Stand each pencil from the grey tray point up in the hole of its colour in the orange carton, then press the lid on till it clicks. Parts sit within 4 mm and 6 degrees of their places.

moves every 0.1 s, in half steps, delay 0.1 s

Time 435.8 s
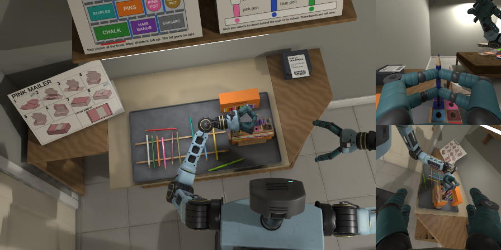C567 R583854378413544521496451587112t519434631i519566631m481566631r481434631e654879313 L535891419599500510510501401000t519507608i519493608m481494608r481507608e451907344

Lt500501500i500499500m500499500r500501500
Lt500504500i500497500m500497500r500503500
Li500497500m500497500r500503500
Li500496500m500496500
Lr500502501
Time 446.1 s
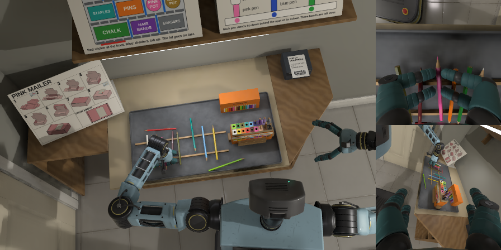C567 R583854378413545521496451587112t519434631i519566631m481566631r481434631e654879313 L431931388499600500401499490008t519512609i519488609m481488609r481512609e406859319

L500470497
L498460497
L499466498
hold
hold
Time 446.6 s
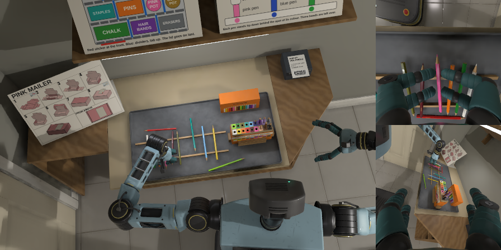C567 R583854378413545521496451587112t519434631i519566631m481566631r481434631e654879313 L431926388499600500401499490008t519512609i519488609m481488609r481512609e406860317

L500496497
hold
hold
hold
L502506499500492503500
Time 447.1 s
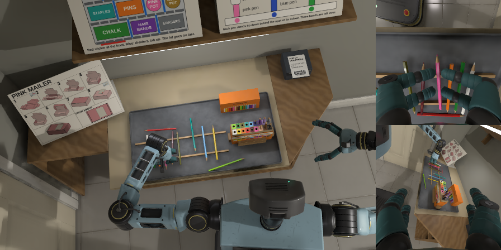C567 R583854378413545521496451587112t519434631i519566631m481566631r481434631e654879313 L431925388499600500401499490008t519512609i519488609m481488609r481512609e406860317

L503512500500486503500
L501520502500488503500
L501524502
L500528497
L500526497
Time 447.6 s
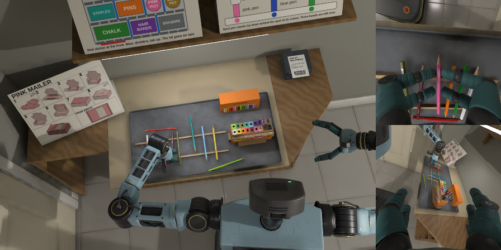C567 R583854378413545521496451587112t519434631i519566631m481566631r481434631e654879313 L431929388497600499401497484008t519512609i519488609m481488609r481512609e406858319

L500522497
L500516497
hold
hold
L499502498
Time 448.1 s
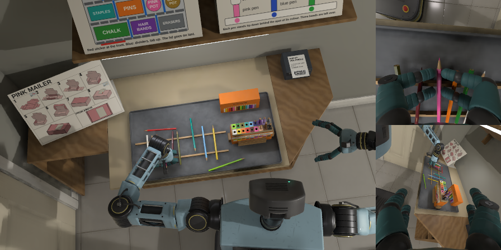C567 R583854378413545521496451587112t519434631i519566631m481566631r481434631e654879313 L431932388497600500401497484008t519512609i519488609m481488608r481512608e406858319

Lm500500501
hold
Lr500500501
Lt500495500i500505500m500504501r500496501
hold
Lt500495500i500505500m500504501r500496500
Lt500499499i500501499m500501500r500499499
Lt500498498i500504497m500503498r500497498
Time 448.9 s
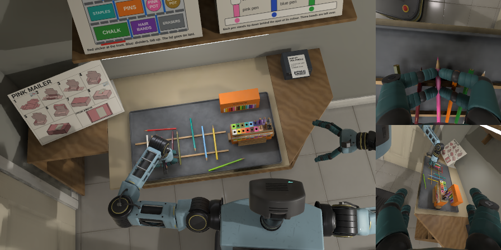C567 R583854378413545521496451587112t519434631i519566631m481566631r481434631e654879313 L431932388497600500401497484001t519508609i519491610m481492609r481509609e406858319

Lr500497497
Lr500497498
L500500497t500499499i500503498
L502498499
hold
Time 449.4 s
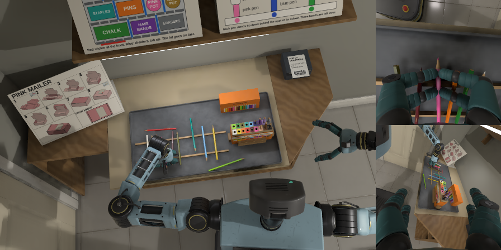C567 R583854378413545521496451587112t519434631i519566631m481566631r481434631e654879313 L431932388497600500401497484000t519508608i519492608m481492608r481509608e406858319

L500494500
L499490498i500502499
L499480498i500501499
L500468500t500498499i500502499m500502499r500498499
L502466499t500497499i500503498m500503498r500497499
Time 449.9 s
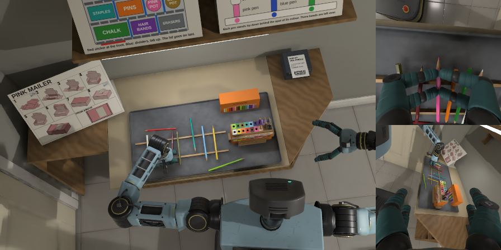C567 R583854378413545521496451587112t519434631i519566631m481566631r481434631e654879313 L431930388497600500401497483000t519508608i519493608m481493608r481508607e406859319

L502476499i500504498m500504498
Lt500497498m500505497r500496498
Lt500496497i500505496m500505496
Li500506496m500506495r500495497
Lm500507495
Lt500495496i500507495m500507494r500494496
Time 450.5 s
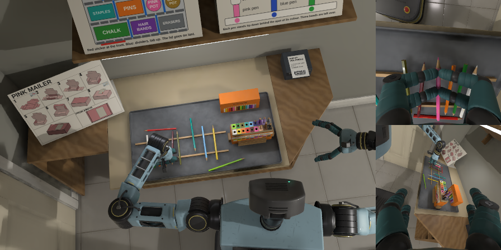C567 R583854378413545521496451587112t519434631i519566631m481566631r481434631e654879313 L431927388497600499401497484000t519507609i519493608m481493608r481507608e406859318

hold
Li500508494m500508493r500493495e501504502
Le503514500
L507480500505500494500t500494495i500509493m500509492
L518456504511502484500
L536434508518506474500
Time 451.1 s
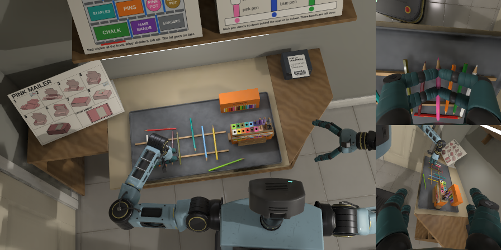C567 R583854378413545521496451587112t519434631i519566631m481566631r481434631e654879313 L433924389500600502401501484000t519507608i519493608m481493608r481507608e406863316

L556424510526512465500
L575422513532522460500
L589426515537532459500
L596428517540540464500
L599430520543546467500
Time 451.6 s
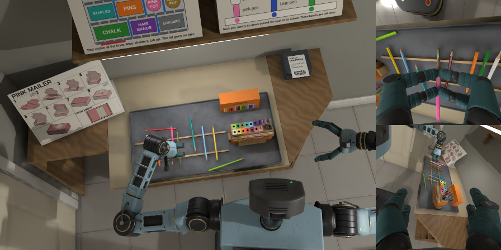C567 R583854378413545521496451587112t519434631i519566631m481566631r481434631e654879313 L448909392527594520404527503000t519507608i519493608m481493608r481507607e409873310

L599434520548552473500
L597438521551556478500
L596444520555558483500
L596446520556560487500
L593450519560560492500
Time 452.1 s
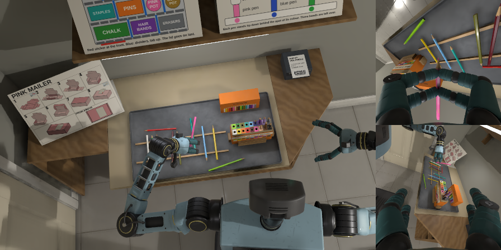C567 R583854378413545521496451587112t519434631i519566631m481566631r481434631e654879313 L468897397550579536418530548000t519507608i519493608m481493608r481507607e411877311

L590452519563560497500e499500518
L587456519567560499500t500495496i500508494m500510491r500494497e499496521
L583458517570560502500
L581460516572558505500
L578460516575556508500
